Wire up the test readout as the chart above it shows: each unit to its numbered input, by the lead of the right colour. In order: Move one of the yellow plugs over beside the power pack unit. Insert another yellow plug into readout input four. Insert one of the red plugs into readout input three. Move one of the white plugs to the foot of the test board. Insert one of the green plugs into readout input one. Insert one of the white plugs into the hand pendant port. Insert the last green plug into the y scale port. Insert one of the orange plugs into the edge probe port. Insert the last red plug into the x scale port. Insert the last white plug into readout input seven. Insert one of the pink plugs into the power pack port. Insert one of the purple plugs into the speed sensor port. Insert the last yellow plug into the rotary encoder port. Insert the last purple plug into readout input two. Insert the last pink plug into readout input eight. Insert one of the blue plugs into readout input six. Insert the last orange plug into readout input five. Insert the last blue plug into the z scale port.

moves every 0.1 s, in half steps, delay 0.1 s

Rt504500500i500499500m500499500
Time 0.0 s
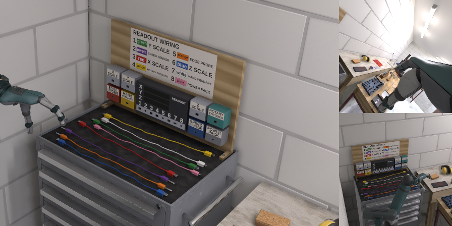C529 R429688560547588491584452475096t515488623i521606624m504606625e343737578

Rt517508501m500485501
Rt516513501i501485503m500482501
Rt512514501i502482504m499486502
Rt507514500i503482503m499487501
Rt504512499i501482501m499487500
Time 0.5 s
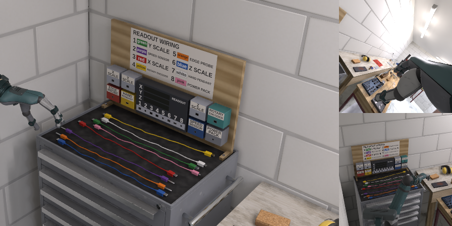C529 R429688560547588491584452475064t534505624i524585628m503585627e343737578

Rt504508499i499482500m500486500
Rt505504498i498482498m500487499
Rt507501499i498483497m501488499
Rt508500498i499484496m501487498
Rt508500498i499487497m501488498
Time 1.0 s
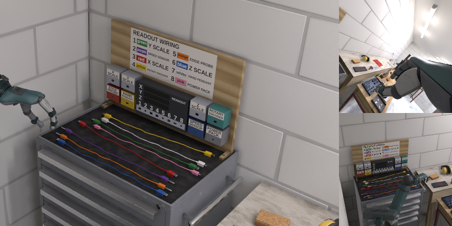C529 R429688560547588491584452475036t542511622i522560625m504566626e343737578

Rt509500498i499490497m500488497
Rt509500498m500488497
Rt508504497
Rt506520498
Rt505521498
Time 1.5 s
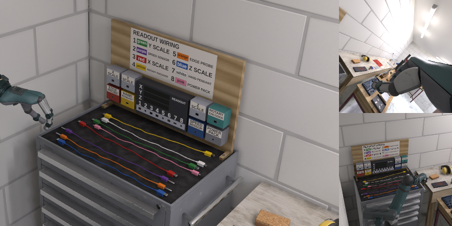C529 R429688560547588491584452475018t555517619i521550623m504550622e343737578

Rt504519497
Rt503520495
Rt502517495
Rt503512496
Rt503506497
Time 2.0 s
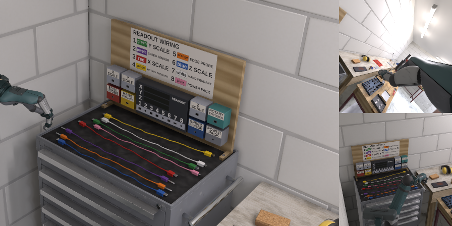C529 R429688560547588491584452475000t561546613i521550623m504550622e343737578

Rt504502498
Rt504501498
Rt504501498
Rt504501498
Rt504501497
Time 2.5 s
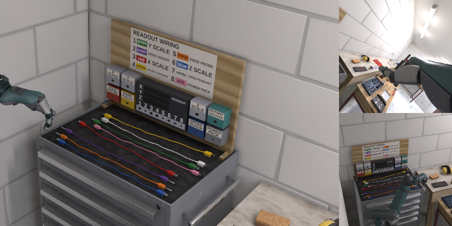C529 R429688560547588491584452475000t567549610i521550623m504550622e343737578

Rt502500499i500497499m500498498
Rt485496508i500494496m501488491
Rt485496508m501486490
Rt486497506i500496496m501487489
Rt491499503i500496496m500488488
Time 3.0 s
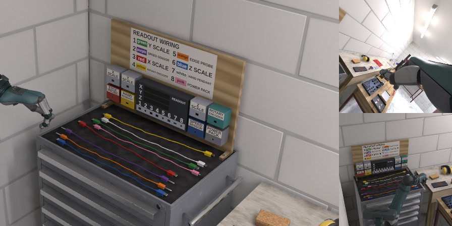C529 R429688560547588491584452475000t553546617i521543618m505534610e343737578

Ri499496496m500490488
Ri499496496m500493491
Ri500497496m500497493
Rm500499494
Rm500500495
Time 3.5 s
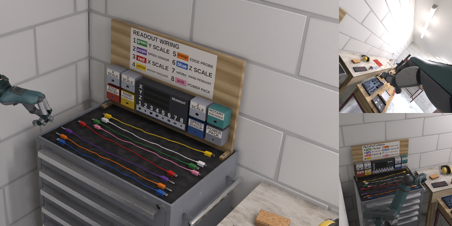C529 R429688560547588491584452475000t548545618i520538612m505526596e343737578

Rm500500495
Rm500500495
Rt500501500m500501495
Rm500501495
Rm500501495 B500500497
Rm500501495 B500500491
Rt500499500m500501495 B500500482
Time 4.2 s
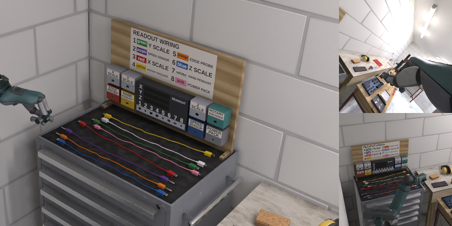C529 R429688559547588490584452474000t548546618i520538612m505527585e343737578

Rm500502495 B500500472
Rm500502495 B500500463
Rm500502495 B500500454
R500500498m500502495 B500500447
Rm500502495 B500500440
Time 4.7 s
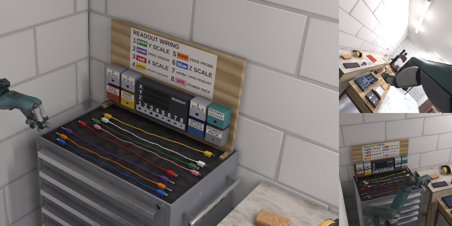C529 R428688548545588483579452462000t548545618i520538612m505530576e346737579

Rm500503496 B500500435
Rm500503496 B500500429
Rm500503496 B500500425
Rm500503496 B500500422
Rm500503496 B500500420
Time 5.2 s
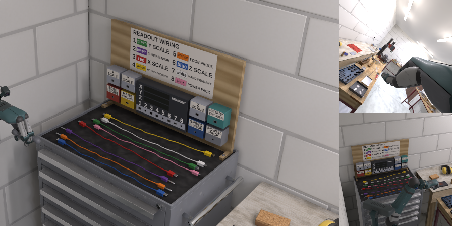C529 R421688527539588472566452442000t548545618i520538612m505535569e351737579

Rm500503496 B500500419
Rm500504497 B500500418
Rm500504497 B500500419
B500500421
B500500425
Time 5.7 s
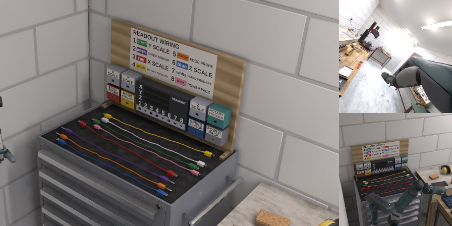C529 R408688508529588462546452425000t548545618i520538612m505540564e356737578

B500500429
B500500435
B500500441
B500500447
B500500455
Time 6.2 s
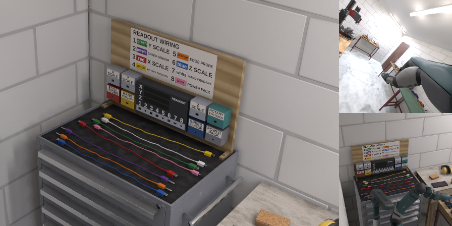C529 R393688495519588456526452416000t548545618i520538612m505540564e360737577

B500500464
R500500500 B500500472
B500500481
B500500491
B504500498
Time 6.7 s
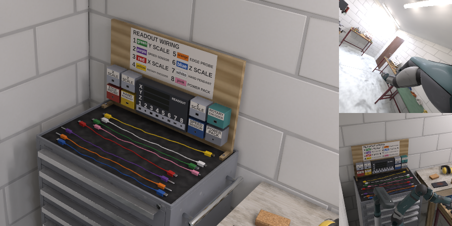C529 R387688492514588454519452414000t548545618i520538612m505540564e361737576

B515500500
R504500500 B530500501
B543500501
B552500501
B557500500
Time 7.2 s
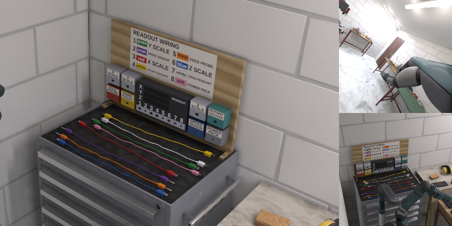C529 R408688489515588454519452414000t548545618i520538612m505540564e379737573

B559500500
B558500500
B551500500
B541500500
B528500501
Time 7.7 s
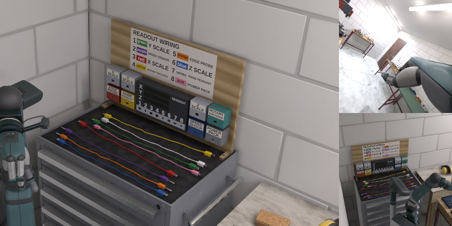C529 R435688485514588454519452414000t548545618i520538612m505540564e407737569

B513500501
B504500505
B504500516
B510500531
B515501544
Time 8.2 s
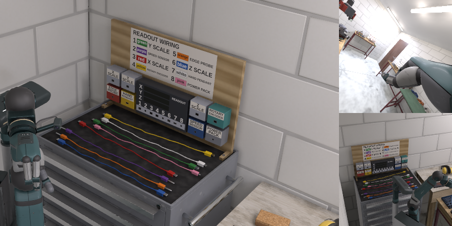C529 R444688487518588455524452416000t548545618i520538612m505540564e412737569

R502500500 B518501555
B520501563
B522502569
B524502573
B525502573
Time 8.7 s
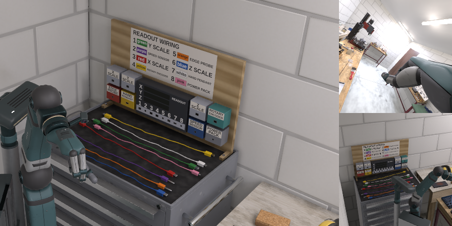C529 R471688500528588461545452424000t548545618i520538612m505540564e419737571

R502500500 B524502571
B522502568
B520501560
B517501550
R500500500 B513501540
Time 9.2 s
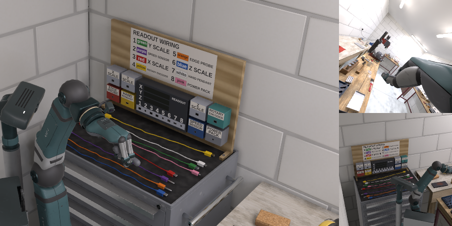C529 R491688516536588468560452436000t548545618i520538612m505540564e426737575

B509501528
B504500513
R498500498
R498500498
hold
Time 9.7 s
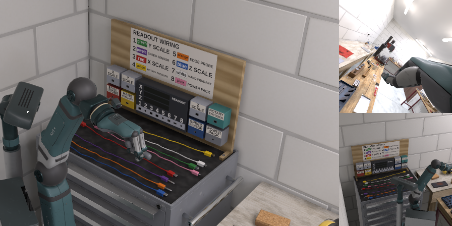C529 R495688520537588470563452439000t548545618i520538612m505540564e427737576

hold
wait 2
R500496500
R500488500e500490500
R500482500e498480502
R500476500e496474503
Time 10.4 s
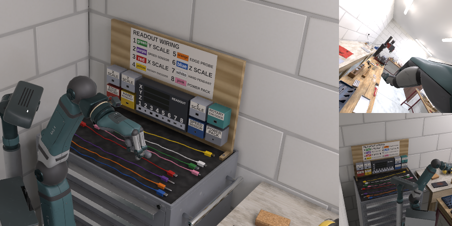C529 R495685520537588470563452439000t548545618i520538612m505540564e427734576

R500472500e498470502
R500464500e500464500
R500458500e502460498
R500452498e507456495
R500448498e511454489
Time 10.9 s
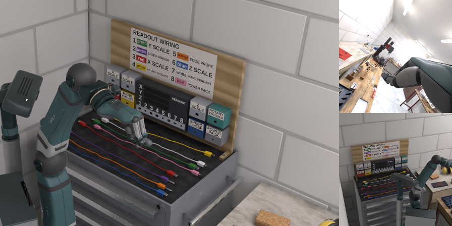C529 R495675520537588470563452439000t548545618i520538612m505540564e428724575

R500452500e507456493
R500456500e502458498
R500458500e500458500
R502460500e498458502
R502460500e498458502
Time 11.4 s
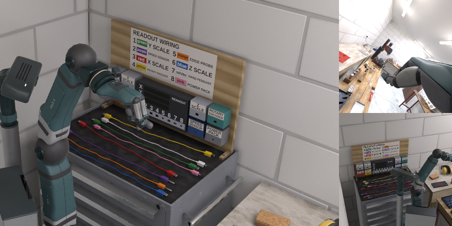C529 R495661520537588470563452439000t548545618i520538612m505540564e429713574

R500458500e500458500
R500456500e502458498
R500460500e498460502
R500458500e500460500
R500458500e500458500
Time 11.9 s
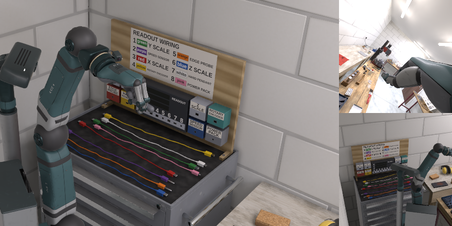C529 R495651520537588470563452439000t548545618i520538612m505540564e429701574

R500460498e498458504
R500458500e498458502
R500458502e498458502
R500456500e502458498
R500458500e502458498
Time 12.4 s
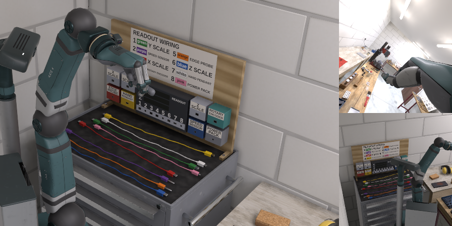C529 R495639520537588470563452439000t548545618i520538612m505540564e429690574

R500460500e500460500
R500460500e498460502
R500460500e498458504
R500458498e500458500
R500458500e500458500
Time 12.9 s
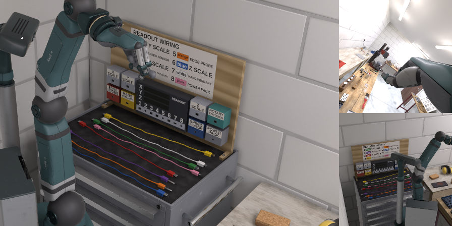C529 R495628520537588470563452439000t548545618i520538612m505540564e429679574

R500458500e500458500
R500460500e498460502
R500458500e500458500
R500456500e502458498
R500460500e498460502
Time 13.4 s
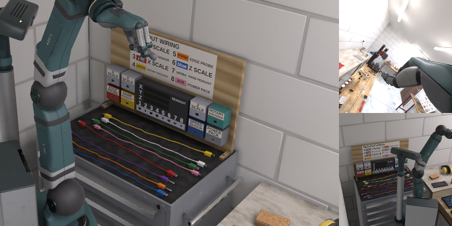C529 R495617520537588470563452439000t548545618i520538612m505540564e429667574

R500462500e498460502
R500460500e500460500
R502460498e500460500
R502460498e500460500
R500458500e500460500
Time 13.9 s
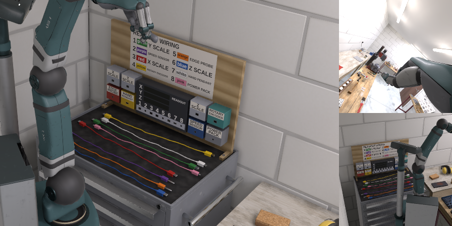C529 R495606520537588470563452439000t548545618i520538612m505540564e429656574

R500460502e498460502
R500460500e498460502
R500458500e500458500
R500458500e500458500
R500462500e498460504
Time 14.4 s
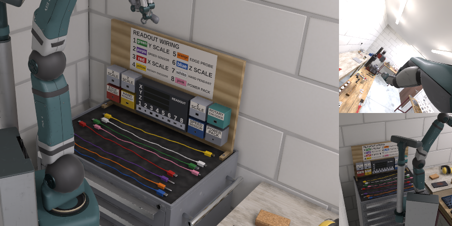C529 R495595520537588470563452439000t548545618i520538612m505540564e429645574

R500466500e491462507
R500472500e486464512
R500478500e491474507
R500486500
R500492500e502494498
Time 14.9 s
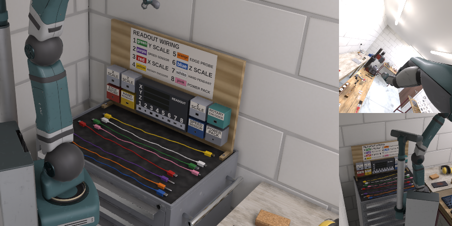C529 R495588520537588470563452439000t548545618i520538612m505540564e427637576

hold
hold
R500500500
hold
hold
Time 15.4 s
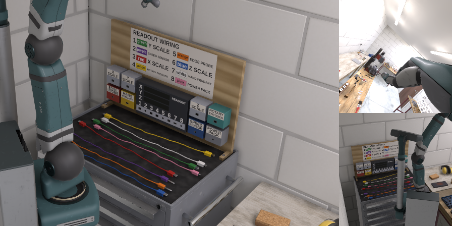C529 R495588520537588470563452439000t548545618i520538612m505540564e427637576

R512506499502498500500
R531518498506494503500
R555534499509488505500
R576548501513484506500
R585556511515484508500
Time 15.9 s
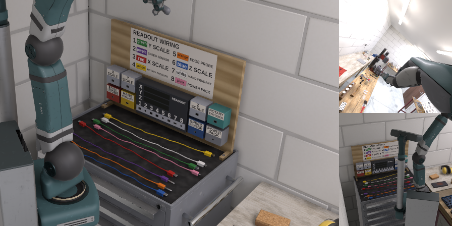C529 R506595521536591479569458441000t548545618i520538612m505540564e428636573

R586558519515482508500
R587560527515482510500
R585562533515484510500
R582564538515484510500
R577566544513484510500
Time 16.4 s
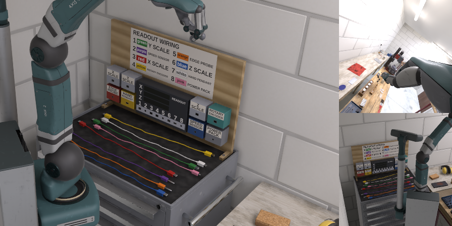C529 R528612528529596496581473448000t548545618i520538612m505540564e433635568

R572566551513484510500
R568566557513484512500
R563566560511484511500
R559568564511486511500
R552568567511486511500
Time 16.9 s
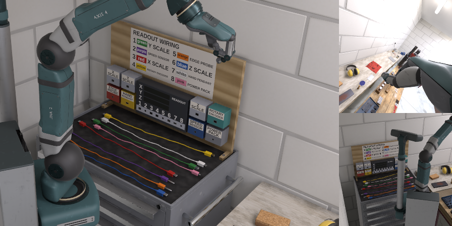C529 R545630542518598509590488458000t548545618i520538612m505540564e438635565

R547570572509486511500
R541570576509486511500
R537570577508486513500
R533570579506486513500
R528572582506486513500
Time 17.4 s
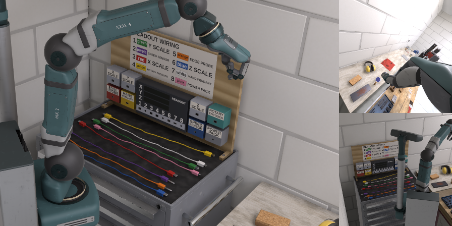C529 R555651564503598518596503471000t548545618i520538612m505540564e443635564

R522572583506488513500
R516572585506488513500
R510572584504488513500
R504572581504488515500
R498572582502488514500
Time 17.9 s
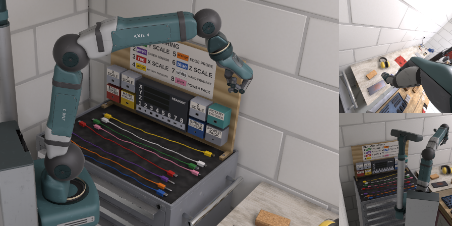C529 R558671585487597521597517482000t548545618i520538612m505540564e449635565

R494572584502488512500
R488572583502488514500
R484572581500488514500
R480572580500488514500
R472572577500488514500
